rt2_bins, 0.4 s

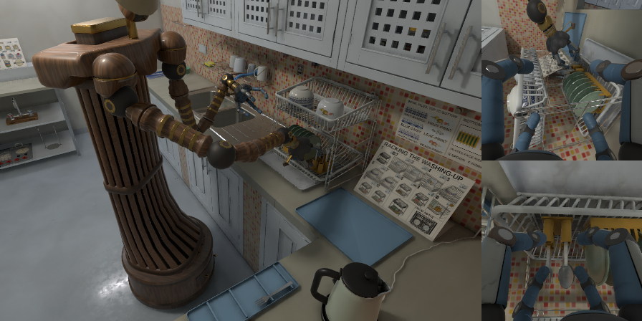R 838 215 138, 49 55 -68, -22 83 51, 76, tips 0 -48 179, 47 0 179, 0 47 179, -47 0 178. L 498 411 322, 78 -55 -32, -61 -52 -59, 130, tips 0 75 179, 74 0 179, 0 -75 179, -74 0 179. Base. Camera 799 -1179 980, -20 82 -54, 97 24 0

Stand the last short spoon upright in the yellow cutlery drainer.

0 133 125 131 142 118 123 138 128 123 128 133 128 128 128 133 128 123 128 128 128 128 128 128 128 128 85 128 128 128 128 128 128 128 128 128 128 128 128 128 128 128
